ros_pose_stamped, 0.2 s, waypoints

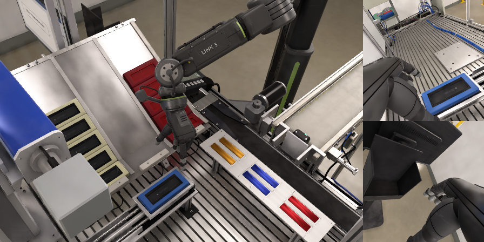R 568 22 254, 0 0 -100, 100 0 0, 81, tips 13 -10 103, 18 89 104, 3 90 105, -11 90 102, -24 88 86. L 362 759 253, 25 26 -93, 71 -71 0, 61, tips 13 11 103, 13 -89 104, 6 -36 62, -8 -34 56, -18 -33 50. Camera 329 1257 965, 1 -65 -76, -100 -6 4
right_pose: {position: {x: 0.5678, y: 0.0224, z: 0.2540}, orientation: {x: -0.707, y: -0.707, z: 0.001, w: 0.000}}
right_gripper: {position: 0.0806}
right_thumb: {thumb_x: 0.0125, thumb_y: -0.0103, thumb_z: 0.1033}
right_index: {index_x: 0.0178, index_y: 0.0890, index_z: 0.1043}
right_middle: {middle_x: 0.0033, middle_y: 0.0896, middle_z: 0.1053}
right_ring: {ring_x: -0.0106, ring_y: 0.0899, ring_z: 0.1022}
right_little: {little_x: -0.0237, little_y: 0.0878, little_z: 0.0858}
left_pose: {position: {x: 0.3621, y: 0.7586, z: 0.2525}, orientation: {x: -0.908, y: -0.377, z: -0.171, w: 0.073}}
left_gripper: {position: 0.0606}
left_thumb: {thumb_x: 0.0126, thumb_y: 0.0107, thumb_z: 0.1031}
left_index: {index_x: 0.0126, index_y: -0.0887, index_z: 0.1038}
left_middle: {middle_x: 0.0055, middle_y: -0.0363, middle_z: 0.0621}
left_ring: {ring_x: -0.0079, ring_y: -0.0337, ring_z: 0.0556}
left_little: {little_x: -0.0180, little_y: -0.0328, little_z: 0.0500}

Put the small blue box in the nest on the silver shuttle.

right_pose: {position: {x: 0.5680, y: 0.0220, z: 0.2540}, orientation: {x: -0.707, y: -0.707, z: 0.001, w: 0.000}}
left_pose: {position: {x: 0.3551, y: 0.7227, z: 0.2701}, orientation: {x: -0.908, y: -0.379, z: -0.167, w: 0.071}}
left_gripper: {position: 0.0607}
left_thumb: {thumb_x: 0.0127, thumb_y: 0.0100, thumb_z: 0.1035}
left_index: {index_x: 0.0125, index_y: -0.0891, index_z: 0.1043}
left_middle: {middle_x: 0.0055, middle_y: -0.0363, middle_z: 0.0619}
left_ring: {ring_x: -0.0079, ring_y: -0.0338, ring_z: 0.0553}
left_little: {little_x: -0.0180, little_y: -0.0330, little_z: 0.0499}
